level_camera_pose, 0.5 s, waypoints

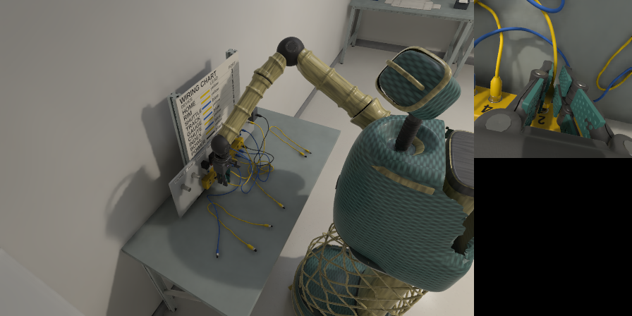R -109 1035 908, -2 100 1, -51 0 -86, 12. Base. Camera 1109, -3 70 71, 100 5 0
R473759477498600501449500414012 B500500500

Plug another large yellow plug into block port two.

R470759478498600501449500414000
